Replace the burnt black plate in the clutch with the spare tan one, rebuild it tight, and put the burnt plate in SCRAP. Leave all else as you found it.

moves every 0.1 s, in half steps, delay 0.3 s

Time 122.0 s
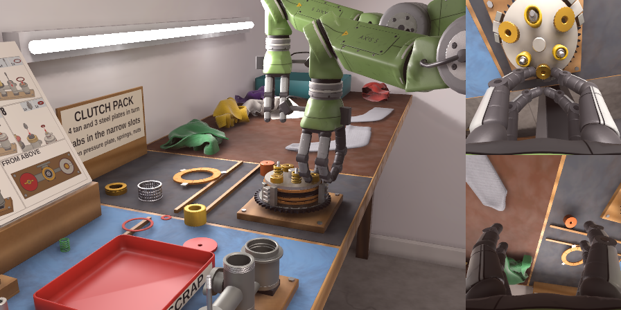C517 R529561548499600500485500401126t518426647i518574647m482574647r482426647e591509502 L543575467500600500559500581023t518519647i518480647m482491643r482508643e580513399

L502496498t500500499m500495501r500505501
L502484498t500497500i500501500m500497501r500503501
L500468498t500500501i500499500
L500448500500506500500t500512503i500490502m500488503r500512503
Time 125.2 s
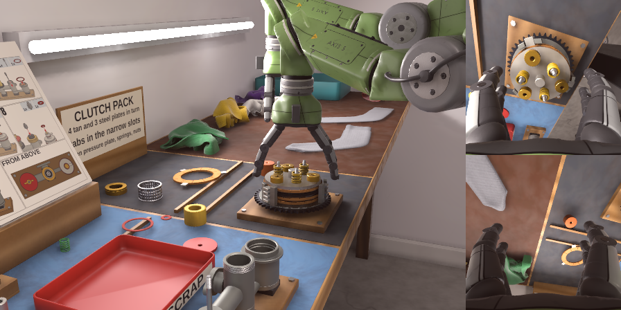C517 R529561548499600500485500401126t518426647i518574647m482574647r482426647e591509502 L532575474501600500598499483126t518574647i518426647m482426646r482574647e573520410

hold
Le502512498
Lt500497500i500503500m500503500r500497500
Lt500495500i500505500m500505500r500495500
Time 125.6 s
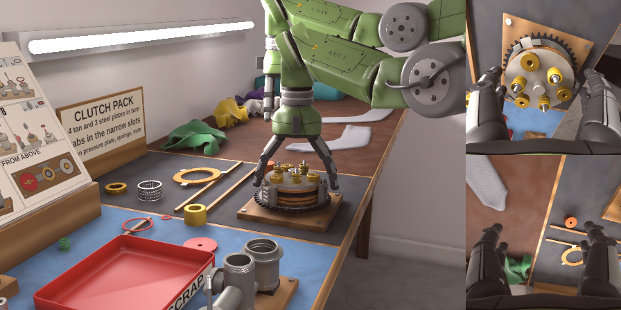C517 R529561548499600500485500401126t518426647i518574647m482574647r482426647e591509502 L532580474501600500598499482126t518574647i518426647m482426646r482574647e573522409

Lt500495500m500505500r500495500
Lt500496500i500504500m500505500r500496500
Lt500497500i500504500m500505500r500501500
Lt500497500i500504500m500499500r500501500
Lt500497500i500499500m500499500
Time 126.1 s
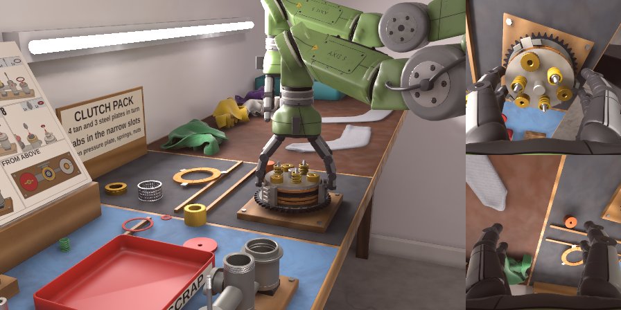C517 R529561548499600500485500401126t518426647i518574647m482574647r482426647e591509502 L532580474500600500598500483120t518568647i518432647m482432647r482569647e573523409

hold
Lt500498500
Lt500498500
Lt500498500
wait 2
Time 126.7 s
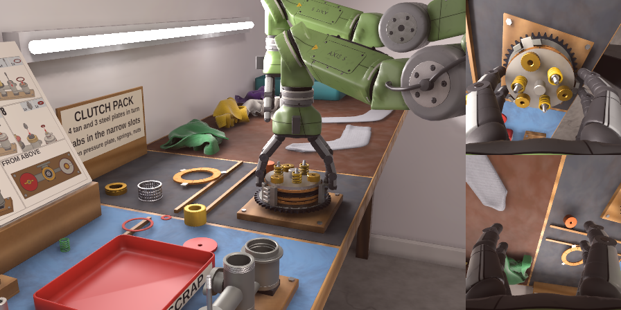C517 R529561548499600500485500401126t518426647i518574647m482574647r482426647e591509502 L532579474500600500598500483114t518562647i518432647m482431646r482570646e573523409

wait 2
Lt500501501i500505502m500506502r500494502
Lt500493502i500516503m500517503r500483504
Lt500499500i500503500m500501500r500500499
Lt500501499i500496499m500498500r500501500
Lm500497499
Lt500500499
hold
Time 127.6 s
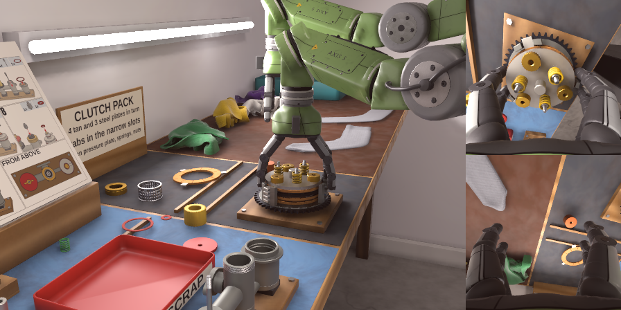C517 R529561548499600500485500401126t518426647i518574647m482574647r482426647e591509502 L532579474500600500598500483106t518558648i518436648m482435647r482569647e573523409

Lt500498500
Lt500499500r500501500
hold
Lt500501500
